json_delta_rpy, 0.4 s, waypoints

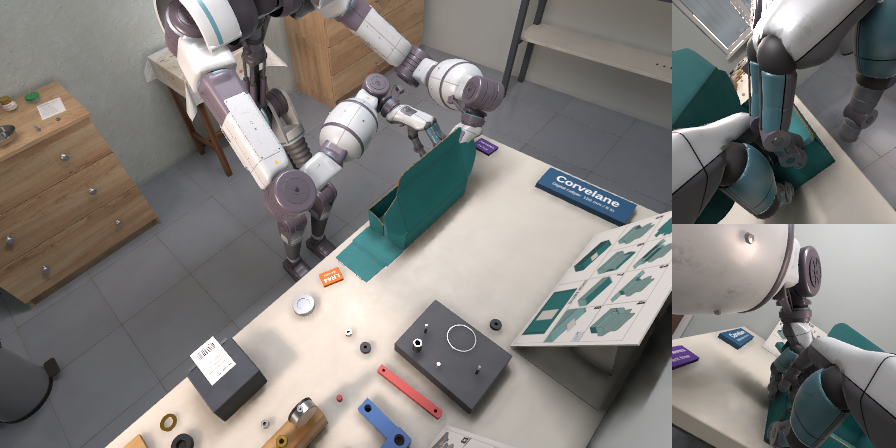R 545 154 80, 48 -3 -88, 87 -5 48, 42, tips 22 25 153, 30 91 155, 6 85 157. L 632 135 37, 14 0 -99, 5 100 1, 4, tips 21 -47 151, 30 -71 153, 6 -71 153. Base. Camera 1032 -674 907, -49 41 -77, 73 68 -10

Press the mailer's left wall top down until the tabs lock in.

{"right": {"position": {"x": -14.3, "y": -34.8, "z": 36.7}, "rotation": {"roll": 0.2, "pitch": 1.1, "yaw": 0.5}, "grip": 0.34, "thumb": {"thumb_x": 0.0, "thumb_y": 3.0, "thumb_z": 0.0}, "index": {"index_x": 0.0, "index_y": -3.0, "index_z": 0.0}, "middle": {"middle_x": 0.1, "middle_y": 3.0, "middle_z": -2.0}}, "left": {"position": {"x": -1.9, "y": -1.1, "z": 0.5}, "rotation": {"roll": -0.1, "pitch": 0.1, "yaw": -0.1}, "grip": 0.00, "thumb": {"thumb_x": 4.3, "thumb_y": -22.6, "thumb_z": -8.8}, "index": {"index_x": -0.5, "index_y": 12.6, "index_z": -4.6}, "middle": {"middle_x": 0.3, "middle_y": 5.4, "middle_z": -2.4}}, "base": {"forward": 0.1, "left": 0.0, "turn_left": 0.0}}
